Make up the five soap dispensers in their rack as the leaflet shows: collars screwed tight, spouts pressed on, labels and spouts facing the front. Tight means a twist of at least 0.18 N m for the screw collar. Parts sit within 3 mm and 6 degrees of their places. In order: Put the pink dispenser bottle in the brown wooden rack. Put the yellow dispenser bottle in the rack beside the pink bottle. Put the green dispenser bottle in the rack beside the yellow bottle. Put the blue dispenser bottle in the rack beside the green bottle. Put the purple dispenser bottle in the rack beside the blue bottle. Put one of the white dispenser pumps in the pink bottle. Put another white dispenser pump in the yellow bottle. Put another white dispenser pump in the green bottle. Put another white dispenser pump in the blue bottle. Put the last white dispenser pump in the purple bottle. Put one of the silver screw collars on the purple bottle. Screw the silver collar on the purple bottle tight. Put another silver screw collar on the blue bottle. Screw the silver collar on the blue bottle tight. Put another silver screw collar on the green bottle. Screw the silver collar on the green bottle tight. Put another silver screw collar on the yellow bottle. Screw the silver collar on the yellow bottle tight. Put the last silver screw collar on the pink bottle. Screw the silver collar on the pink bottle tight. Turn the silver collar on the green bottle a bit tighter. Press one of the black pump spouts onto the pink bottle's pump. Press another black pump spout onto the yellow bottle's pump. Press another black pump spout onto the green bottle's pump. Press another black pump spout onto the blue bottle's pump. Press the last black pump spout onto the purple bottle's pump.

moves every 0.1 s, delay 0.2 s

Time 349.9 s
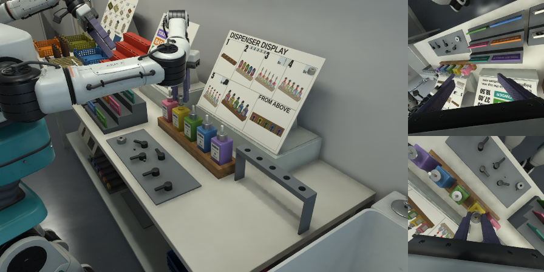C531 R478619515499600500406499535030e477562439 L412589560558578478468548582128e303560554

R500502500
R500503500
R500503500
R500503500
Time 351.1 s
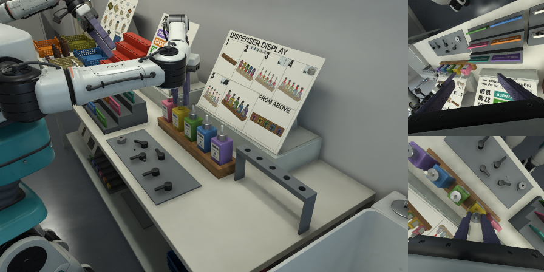C531 R478622514499600500406499535030e477564439 L412589560558578478468548582128e303560554

R499502500
R500502500
R500502500
R500502500
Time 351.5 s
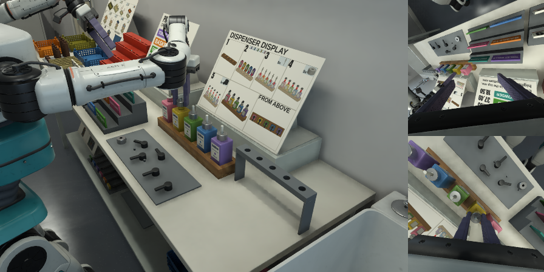C531 R478622514500600500406500535030e477564439 L412589560558578478468548582128e303560554

hold
R500501500
R500502500
R500502500
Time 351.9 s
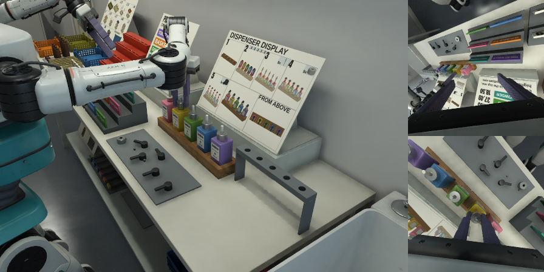C531 R478623514500600500406500535030e477564439 L412589560558578478468548582128e303560554

R500502500
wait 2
R500502500500511501500
R500502500500529501500
R500502500500541500500
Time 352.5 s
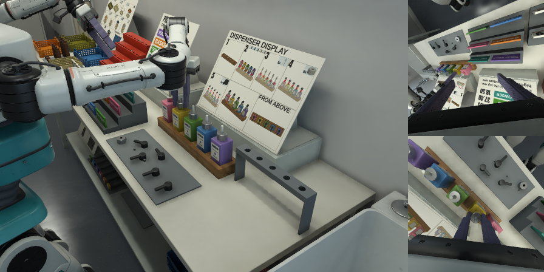C531 R478623514499600500409499541030e477564439 L412589560558578478468548582128e303560554

R500502500500545500500
R500501500500545501500
R500501500500545501500
R500501500500545500500
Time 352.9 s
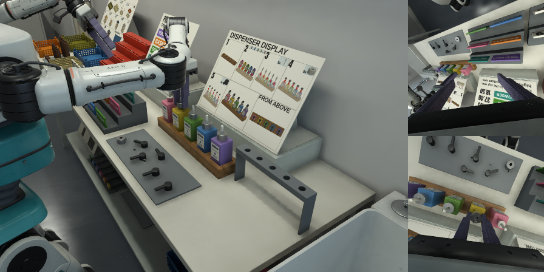C531 R479623514499600501452499588030e477565439 L412589560558578478468548582128e303560554

R500501500500545500500
R500501500500545500500
R500501500500545500500
R500501500500545500500
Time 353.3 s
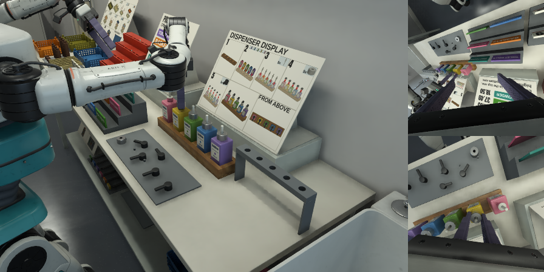C531 R479623514500600501511499599029e477565439 L412589560558578478468548582128e303560554

R500501500500545500500
R500501500500545500500
R500501500500545500500
R500501500500545500500
